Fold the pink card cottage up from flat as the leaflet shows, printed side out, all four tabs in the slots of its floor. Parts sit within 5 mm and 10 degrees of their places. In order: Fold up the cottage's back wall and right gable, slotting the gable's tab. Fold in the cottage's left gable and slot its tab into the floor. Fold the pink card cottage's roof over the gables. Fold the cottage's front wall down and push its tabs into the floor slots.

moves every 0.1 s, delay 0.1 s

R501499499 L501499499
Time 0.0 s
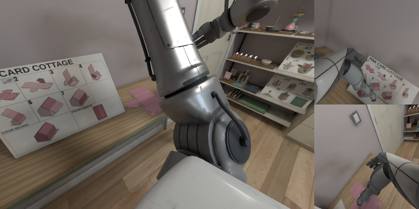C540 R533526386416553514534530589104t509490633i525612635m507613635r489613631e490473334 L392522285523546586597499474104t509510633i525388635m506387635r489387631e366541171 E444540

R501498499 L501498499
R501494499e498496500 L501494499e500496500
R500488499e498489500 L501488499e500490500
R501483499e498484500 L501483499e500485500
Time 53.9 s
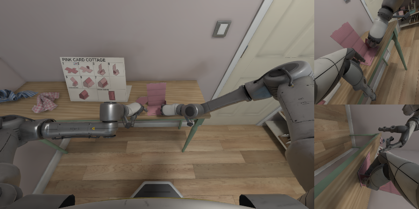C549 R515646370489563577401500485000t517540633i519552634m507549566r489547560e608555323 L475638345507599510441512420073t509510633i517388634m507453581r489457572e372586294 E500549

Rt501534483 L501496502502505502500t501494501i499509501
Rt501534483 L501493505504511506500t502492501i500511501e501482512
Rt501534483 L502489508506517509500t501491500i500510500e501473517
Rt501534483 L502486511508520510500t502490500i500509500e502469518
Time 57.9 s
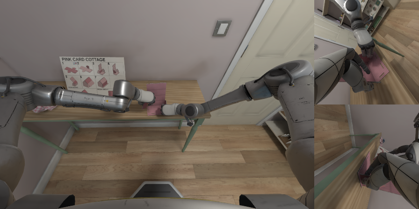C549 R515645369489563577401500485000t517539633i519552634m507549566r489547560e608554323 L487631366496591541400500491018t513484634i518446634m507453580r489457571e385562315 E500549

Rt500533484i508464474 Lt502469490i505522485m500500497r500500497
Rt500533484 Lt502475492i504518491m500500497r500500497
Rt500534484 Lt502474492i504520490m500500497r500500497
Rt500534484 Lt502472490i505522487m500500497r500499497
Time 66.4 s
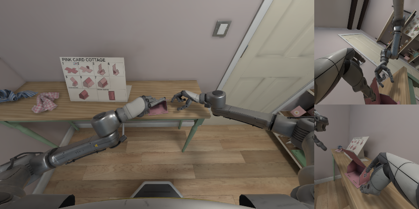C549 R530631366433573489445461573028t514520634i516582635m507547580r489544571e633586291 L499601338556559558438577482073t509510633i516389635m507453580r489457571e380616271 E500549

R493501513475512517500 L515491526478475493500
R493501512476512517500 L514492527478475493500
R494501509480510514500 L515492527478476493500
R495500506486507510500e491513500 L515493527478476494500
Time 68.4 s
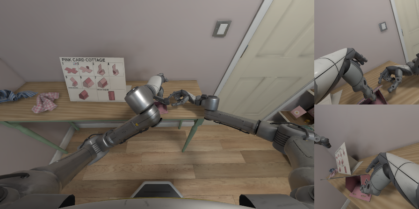C549 R524630374408534479475492597028t514520634i516582635m507547580r489544571e625596291 L510596360535584542489548413102t509510633i524392636m507393635r489392632e430627294 E500549

hold
R493499501500499500500 L499501502500499500500
R487499502500497500500 L498502507
R481501502500497500500 L497503511500499500500
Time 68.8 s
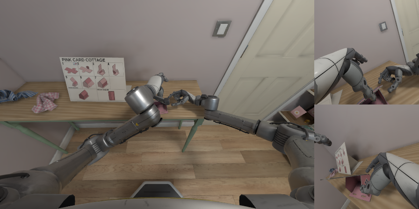C549 R523630374408534478474492596028t514520634i516582635m507547580r489544571e625596292 L510596360535584542490548413104t509510633i524392636m507387635r489386631e430627295 E500549

R477502500500497499500 L497504513500499500500e496497504
R479501498 L498505514500498500500e497497504
R485500498 L498505514501498500500e499498503
R491502497 L498505513501498500500
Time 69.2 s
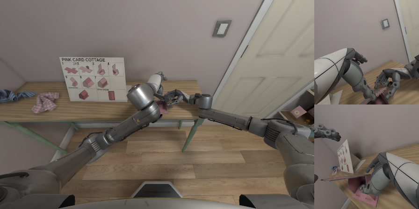C549 R515631374410534474470493595028t514520634i516582635m507547580r489544571e620597297 L510598366534584542492547412104t509510633i524392636m507387635r489386631e429626296 E500549

R496504498 L497505513
R499504499 L498503511500499500500
R499503499 L498503507500498500500
L499506498501498500500
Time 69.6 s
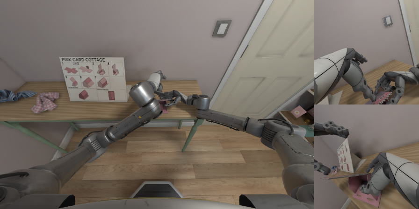C549 R513632374410534475470493595028t514520634i516582635m507547580r489544571e619598297 L509600372533584543493548412104t509510633i524392636m507387635r489386631e429625296 E500549

R499500499 L500510490502498500500
L501513485503494499500
L501516483504490499500e508515479
L501518483505489500500e504511483
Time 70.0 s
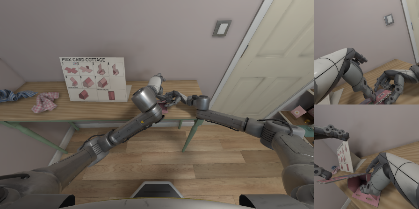C549 R513633374409534475470493595028t514520634i516582635m507547580r489544571e618599297 L509605370531583547498550413104t509510633i524392636m507387635r489386631e431629291 E500549

L501520485505489500500e499508488
Ri499499500 L500523488505488500500e497505492
L499525492505488500500e497502496
L499524495505489500500e501504494
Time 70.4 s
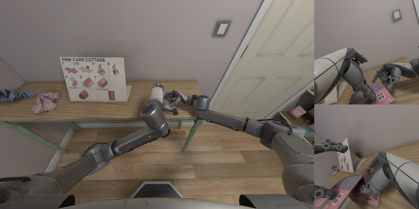C549 R513633374409534475470492595029t513519634i516582635m507547580r489544571e618599297 L509613364522579558513556418104t509509633i524392636m507387635r489386631e431633286 E500549

Rt500502501 L499522497505490500500e507506491
Ri500498500 L500519499504493500500e505505492
L499518501t500502499
L498516504500499500500
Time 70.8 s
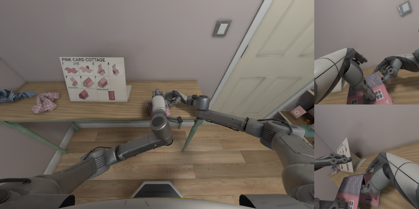C549 R513633374409534475470493595029t513520635i516582636m507547580r489544571e618599297 L509623363513574566525562425104t509509633i524392636m507387635r489386631e432635282 E500549

L497514507
L497512509
R499498498500500500500t500501499 L497511511
L497509512t500499500
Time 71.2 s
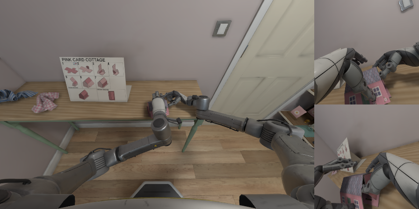C549 R513633374409534475470492595028t514520635i516582636m507547580r489544571e618599297 L508629366512575565525561425104t509511632i524392636m507387635r489386631e432635281 E500549

Ri500497500 L496506511t501496501
L496503510t501493502
L497501509
Ri500496499 L498500505e497496506
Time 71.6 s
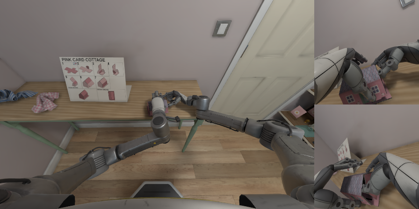C549 R513633374409534475471492595027t514522634i516583636m507547580r489544571e618600297 L508632370512575565525561425104t509512632i524392636m507387635r489386631e431635282 E500549

Rt500498500
Ri500496499 L498499501
Rt500498500i500496500 Lt501495501
Ri500496500 L499498500
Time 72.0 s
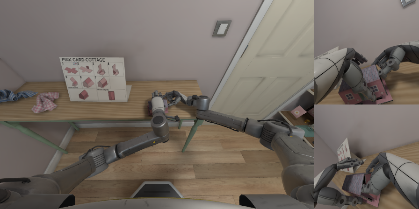C549 R513633374409534475471492595027t514521634i516582635m507547580r489544571e618599297 L507632371512575565525561425104t509511632i524392636m507387635r489386631e431634283 E500549

Rt500498500 L500495493
L501491486500501500500
L502485484499504500500
L502481485498506500500
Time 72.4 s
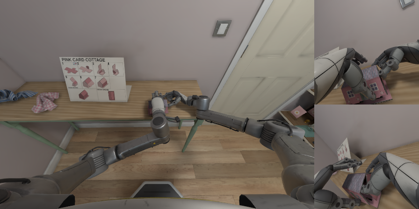C549 R513633374409534475471492595028t514520634i516581635m507547580r489544571e618599297 L508630368513575565525561425103t509509632i524392636m507387635r489386631e431635282 E500549

R500497499t500501500 L499479489497507500500e492496506
R502495500 L496479491498506500500e491495507
R509495501 L491491480506494501500e500505490
R517495502i500501500 L487505467514482501500t500501500e510515473
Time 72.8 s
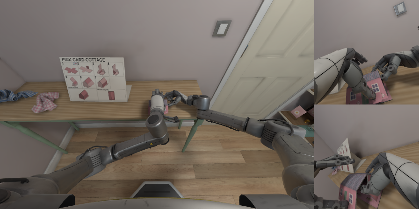C549 R513632374409534475470492595027t514520634i516579635m507547580r489544571e619598297 L508622363519577561518559421101t509507633i524392636m507387635r489386631e428634283 E500549

R520494502499500500500i500502500 L490509472514485501500t500503500
R517491502498500499500i500502500 L495508486509493501500t499503500
R509486503492501497500
R502481502487502496500i500501500 L498502500
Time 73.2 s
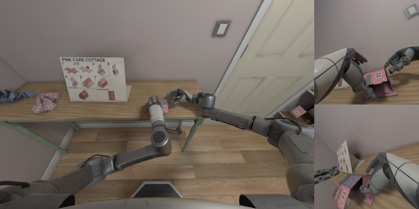C549 R521630376410534474471494595027t514520634i516580635m507547580r489544571e623594297 L503624354505565576530571437104t509509633i524392636m507387635r489386631e429638275 E500549

R500481501488502496500
R499485500491501496500 L499499498
R499491500495500497500
R499496500498500499500
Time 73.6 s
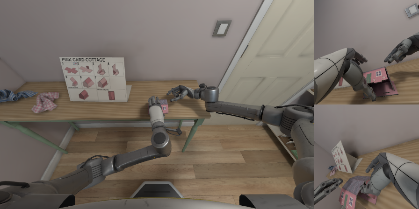C549 R522623376411534471473512596028t514520634i516581635m507547580r489544571e626579302 L503625354504565576530572437104t509510633i524392636m507387635r489386631e430638274 E500549

hold
hold
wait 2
L498498499
hold
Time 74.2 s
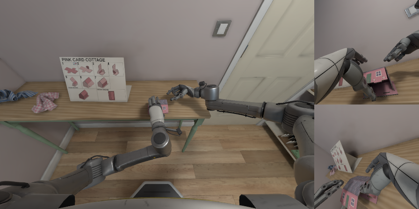C549 R522622376411534470473514595028t514520634i516581635m507547580r489544571e626578302 L503625354504565576530572437104t509510633i524392636m507387635r489386631e429638274 E500549

hold
hold
R491499495500504500500
R483499492500508500500
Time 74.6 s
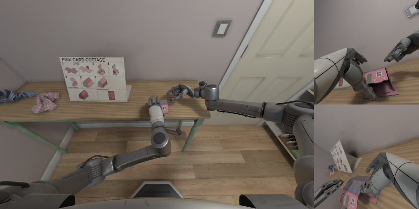C549 R521622376411534471474514596028t514520634i516581635m507547580r489544571e626578302 L503625354504565576530572437104t509510633i524392636m507387635r489386631e429638274 E500549

R481500493501507500500
R481501495500504500500
R485507497497502499500
R490513498495501499500 L499500501500501500500
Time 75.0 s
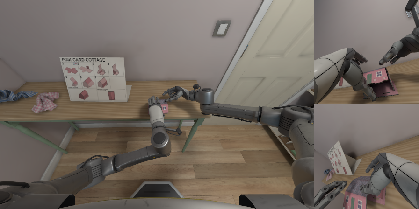C549 R513623374409534478482515597028t514520634i516581635m507547580r489544571e625582301 L503625354504565576530572437104t509510633i524392636m507387635r489386631e429638274 E500549

R496515499495501499500 L499506509499506500500
R498514498496501499500 L500513518497511499500
R498512498501500500500 L502515524495509499500
R499509499507500501500 L506514527494504499500e500492517
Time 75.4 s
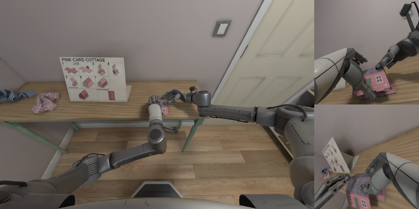C549 R512629374409534477484521596028t514520634i516581635m507547580r489544571e623583303 L504629360512567573524569432104t509510633i524392636m507387635r489386631e425637276 E500549

R500507500509500501500 L508512526494502499500
R500505500509500501500 L507510523494502499500
R500503500506500501500 L503506517
Rt500499501 L500504511499501500500
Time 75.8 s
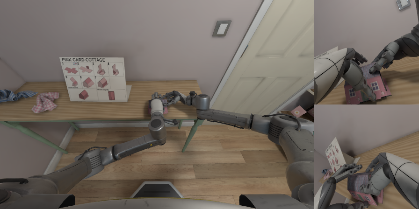C549 R512632374408535481483509598028t514520634i517582635m507547580r489544571e622592299 L507634370515573566522563425104t509510633i524392636m507387635r489386631e426634282 E500549

L499502507
L499500504500500500500
Rt500501500i499499500 L499500502
hold
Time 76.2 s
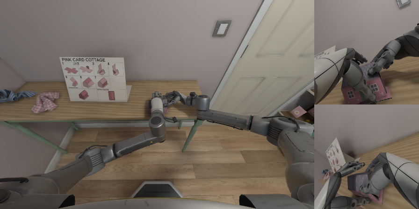C549 R512632374408534481483508598029t513519635i517582635m507547580r489544571e621594298 L507635373515574566521562425104t509511633i524392636m507387635r489386631e427633284 E500549

hold
L499499499
R499500499
L499499501t500498501
R499500499501500500500 L499499502
R499501499504499501500i499498500 L499499502
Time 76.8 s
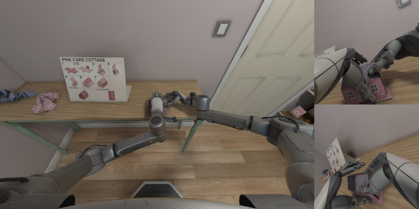C549 R512632374408534481483508598028t514520635i516582635m507547580r489544571e621594298 L507635374515574566521562425104t509512632i524392636m507387635r489386631e427633284 E500549

R500502498506499501500 Lt500496501
R500503498505499501500
R500503499504500501500t500500499i500498500 Lt501495502
L499500500
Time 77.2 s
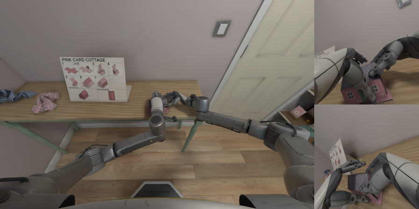C549 R512633374408534482481500598029t514520635i516582636m507547580r489544571e620599296 L507635374515574566521562425104t509512632i524392636m507387635r489386631e427633285 E500549

R500503499i500497500 Lt501495502
R500504499 L499500501
Rt500501500
Lt501495502
Ri500496499 Lt501494502
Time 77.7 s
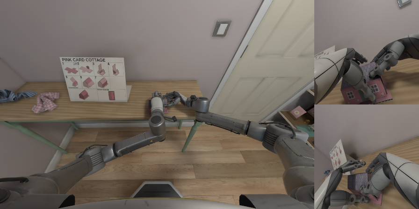C549 R512633375407534483482499598029t514520634i516583636m507547580r489544571e620600295 L507636375515574565521562425104t509511633i524392636m507387635r489386631e427633285 E500549

Ri500495499
hold
Rt500503500
Rt501508499i501491499m500500497r500500498 L499499501t501493502
Rt501514498i501486498r500500497
Rt501513498i501485498m500500496r500500497
Rt501511499i501486498m500500497r500500497 L499499502
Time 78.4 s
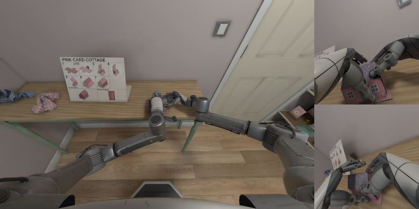C549 R512633375407534483482499598027t514522634i517582635m507548577r489544569e620600295 L507636375515574565521562425104t509511633i524392636m507387635r489386631e427633285 E500549

Rt500507499i500488498m500500497r500500497
Rt500504500i500491499m500500497r500500497 Lt501493502
Rt500502500i500493499m500500497r500501497 L499499501
Rt499500500i499494499m500500497 Lt501492502
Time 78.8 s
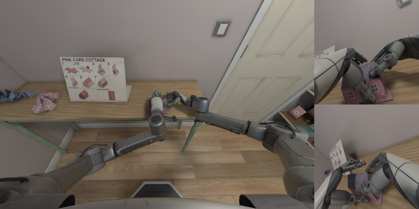C549 R512633375407534483482499598026t514523634i517582636m507548573r489544565e620600295 L507636375515574565521562424104t509511633i524392636m507387635r489386631e428633285 E500549

Ri499496500r500501499
R499503499t499499500m500500501r500500501
Rm500500503r500500502 L499499501
Lt501492503
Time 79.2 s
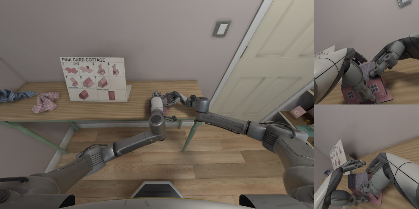C549 R512633375407534483482499598027t514522634i517583636m507548572r489545564e620600295 L507636375515574565521562424104t509511633i524392636m507387635r489386631e428633285 E500549

Rr500500502 L499499501
Ri499497499m500500502 Lt501491503
Rt500499500r500499502
Rm500499502
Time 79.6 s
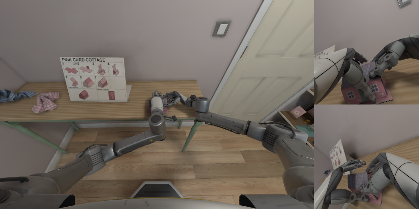C549 R512633375407534483482499598028t514521634i517583635m507548575r489545566e620601295 L507636375515574565521562424104t509510633i524392636m507387635r489386631e428633285 E500549

Rt500503499i500492499 L499499502
Rt501509499i501487499m500500498r500501498
Rt501514498i501482497m500500497r500500497 L499499502
Rt501515498i501480497m500500497r500500497 Lt501491503
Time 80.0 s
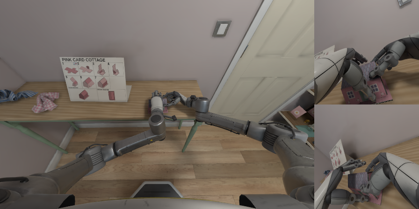C549 R512633375407534484482499598027t514522634i518583635m507547575r489544566e620601294 L507636375515574565521562424104t509511633i524392636m507387635r489386631e428633285 E500549

Rt501512498i500483497m500500497r500501497
Rt501508499i500486498m500500497r500501497 Lt501490503
Rt500505499i499489498m500500497
Rt500502499i499492499m500501497r500501498
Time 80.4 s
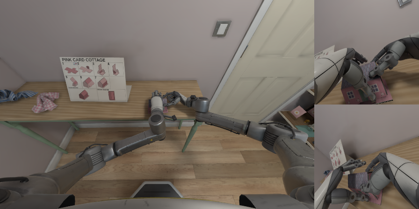C549 R512633375407534484482499598026t514523634i517583635m507547571r489545562e620601294 L507636376515574565521562424104t509511633i524392636m507387635r489386631e428633285 E500549

Rt500500499i499494500m500501499r500501500
Rt500501500m500501501r500500501 Lt501490503
Rt500505500i500489499
R499502498t500507499i500487498m500501500
Ri500488498m500500498r500501499 L499499502t501489503
Rt500504499i500490498r500501498
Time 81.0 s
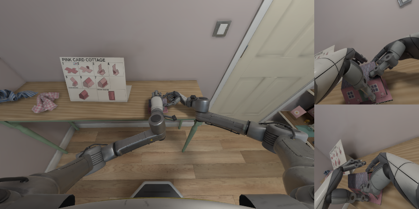C549 R512633375407534484482498598027t514523634i517583636m507549570r489545562e620601294 L507636376515574565521562424104t509511633i524392636m507387635r489386631e428633285 E500549

Rt500503500i500491499
Ri500490499
Rt500506499i500487498
R499502497
Rt500505499i500488498
Ri500488499
R499502496
Lt501490502
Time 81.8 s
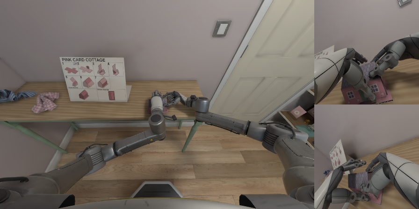C549 R512633375407534484482498598026t514524634i517584635m507548568r489546560e620601294 L507636376515574565521562424104t509511633i524392636m507387635r489386631e428633285 E500549

hold
Ri500486498 L499499502
hold
hold
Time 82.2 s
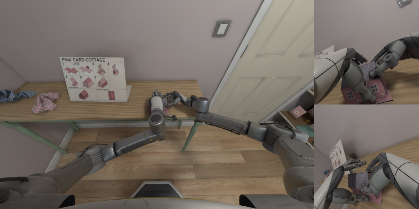C549 R512633374407534484482498598026t514525633i517585636m507548568r489546560e620601294 L507636376515574565521562424104t509512632i524392636m507387635r489386631e428633285 E500549

R499502496498499499500 Lt502488503
hold
Lt502487504
R499502497498500500500t500502500 L499499502
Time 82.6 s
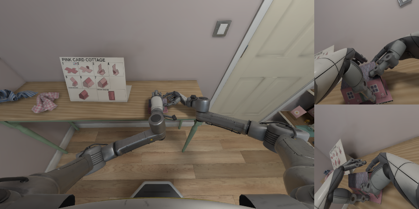C549 R512633374407534483482499598025t514525633i517585636m507548568r489546560e620600294 L507636376515574565521562424104t509512632i524392636m507387635r489386631e428633285 E500549

Rt500502500
R499502496498499499500t500502500 Lt502486504
Rt500502500i500487499
Rt500501500 Lt502485504
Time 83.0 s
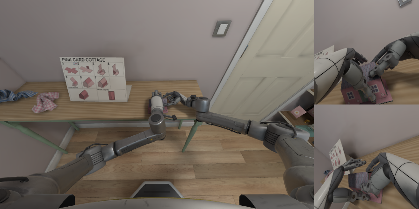C549 R513633374407534483482501598025t515526633i517585636m507548568r489546560e620599295 L507636376515575565521562424104t508512632i524392636m507387635r489386631e428633285 E500549

Ri500487499
Lt502485504
Lt502485504
hold
Lt502484504
R498502498499501499500 L499499501
R498501500499502499500 L499499500
R499501501497501499500t499500500 L499499500t502484504e499498503
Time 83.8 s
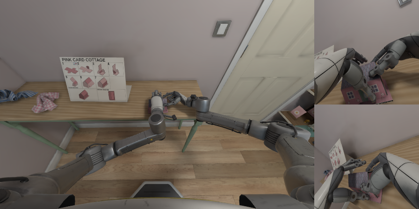C549 R513633374408534483483501599025t515526634i517585636m507548568r489546560e621599295 L507636376515575565521561424104t509511633i524392636m507387635r489386631e428633285 E500549

R499500501495500499500t499499500i499490499 L499499500t502485503e499498503
R498499500494500499500t499498500i499493499m500500501r500500501 L499498500e500499502
R498499499494500498500i499495499m500500503r500499503 Lt502488503
Rt499498500m500499504r500499504
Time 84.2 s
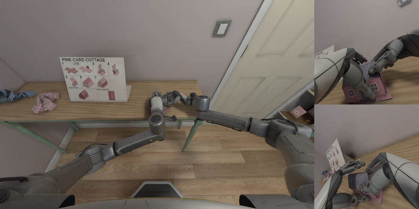C549 R512632376407534483484507599026t514524634i517583636m507548568r489546561e621595297 L507636375515574565521562424101t509507634i524392636m507387635r489386631e427632285 E500549

Rt499497501i499498500m500500507r500499506 Lt501490502
R499500497499499500500t499497500i499497500m500500507r500499506 Lt501491502
Ri499496500m500500506r500499506 Lt501492502
Ri499494500m500499504r500499504 Lt501493501
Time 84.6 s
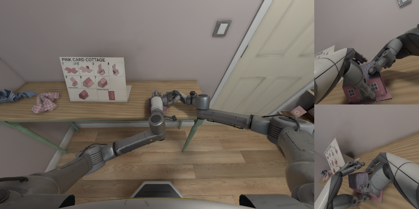C549 R513632376408534482484510598030t514521634i517585636m507548576r489545568e621593299 L507636375515574565521562424101t509506634i524392636m507387635r489386631e427632285 E500549

Ri499493499 Lt501494501
hold
Ri499492499 Lt501495501
L500497501
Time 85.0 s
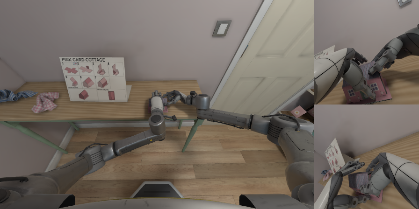C549 R513632376408534481484510598029t514520634i516584636m507547580r489544571e621593299 L507636375515574565521562425102t509507634i524392636m507387635r489386631e427632285 E500549

Ri499492499 Lt501495502
Ri500492499 Lt501495502
Ri500491499
Lt501494502
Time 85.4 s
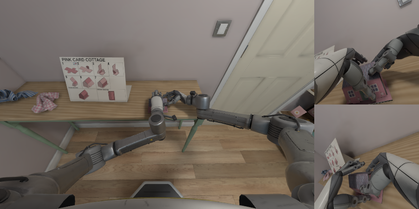C549 R513632376408534481484510598029t514520634i516583635m507547580r489544571e621593299 L507635376515574565521562425104t509509633i524392636m507387635r489386631e427632286 E500549

Ri500491499 L499499500
Ri500491499 Lt501495502
Ri500491499 L499498500
hold
Ri500491499 L499497501
hold
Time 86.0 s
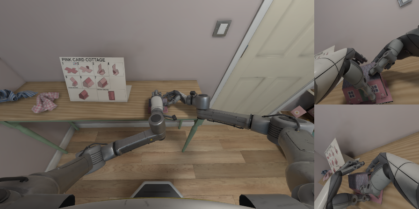C549 R513632376408534481484510598028t514520634i516582635m507547580r489544571e621593299 L507635376515574565521562424104t509511633i524392636m507387635r489386631e427632285 E500549

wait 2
L500498501t501492502
hold
L499498501t501493502
Lt501494502
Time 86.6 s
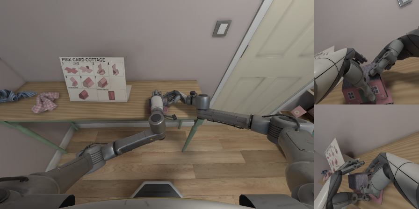C549 R513632376408534481484510598028t514520634i516581635m507547580r489544571e621593299 L507635376515574565521562424104t509512632i524392636m507387635r489386631e427632286 E500549

Lt501496502
Lt500497501
Lt500498501
L499497499504500500500t500499500
L500496497507500500500t500499500
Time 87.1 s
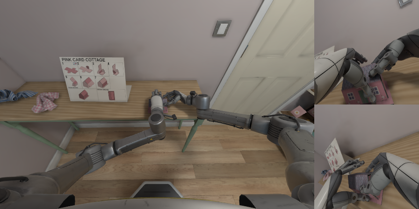C549 R513632376408534481484510598027t514520634i516580635m507547580r489544571e621593299 L507634376515574566521563425104t508515630i524392636m507387635r489386631e427632286 E500549

Ri500494499 L500496496509500500500
L499497496509500500500
Ri500496499 L499498496508500500500
L499498497507500500500t500497502
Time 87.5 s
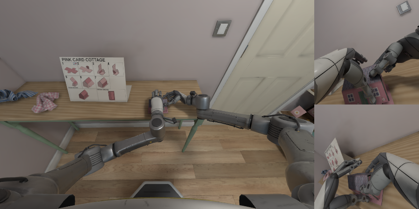C549 R513632375408534481484510598027t514520634i516579635m507547580r489544571e621593299 L507633375515565574521571433104t508518629i524392636m507387635r489386631e426633284 E500549

Ri499497499 L499498498505500500500
Lt500496502
Ri499498500
hold
Ri500498500
R499500499498500500500i500499500 L499500496
